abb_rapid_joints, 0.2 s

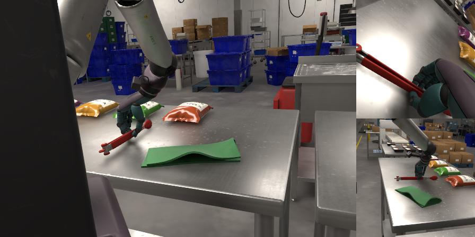R joints 46 41 8 91 41 53 -112, 506 -227 19, 0 0 -100, 71 71 0, 7, tips 16 41 119, 21 62 123, 4 64 122, -13 76 121, -27 87 109. Torso joints 677. Camera -332 -66 297, 90 -33 -27, -36 -93 -7
MoveAbsJ [46.1,40.9,8.0,90.8,41.4,53.0,-112.0], vmax, fine, tool0;
g_MoveTo 7.1;
Set_thumb [15.7,40.6,118.9];
Set_index [20.6,61.8,123.1];
Set_middle [3.8,63.7,122.5];
Set_ring [-12.6,76.1,120.9];
Set_little [-27.3,86.5,109.5];
Set_torso [677.2];

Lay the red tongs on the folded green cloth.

g_MoveTo 0.0;
Set_thumb [15.7,41.7,119.9];
Set_index [20.6,51.8,121.1];
Set_middle [3.8,58.2,122.5];
Set_ring [-12.6,74.8,120.8];
Set_little [-27.2,86.0,109.6];
